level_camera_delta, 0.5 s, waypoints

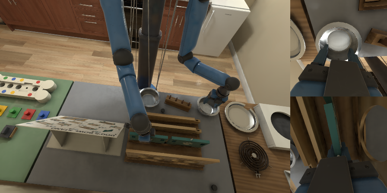R 76 726 179, 25 97 -2, -9 0 -100, 20. L 502 755 419, 0 100 0, -94 0 34, 64. Base. Camera 833, 7 86 51, 100 -8 0

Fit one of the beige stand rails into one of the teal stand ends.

R497466501500502500481 L478478471496515503484 B500500500
